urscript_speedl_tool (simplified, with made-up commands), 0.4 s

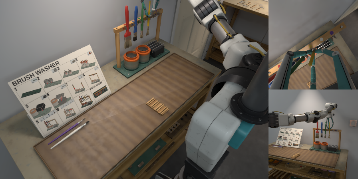R 97 545 1158, -12 98 13, 93 16 -33, 7, tips 0 -9 199, 11 6 199, -8 4 198. Base. Camera 851, 1 72 70, 100 -2 0

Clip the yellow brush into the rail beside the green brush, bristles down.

speedl(in_tool([0.003, -0.004, 0.000, 0.00, 0.00, 0.00]), a=5)
rq_move(255)
set_thumb([0.000, 0.000, 0.000])
set_index([0.000, 0.000, 0.000])
set_middle([0.000, 0.000, 0.000])
set_base([0.000, 0.000, 0.000])
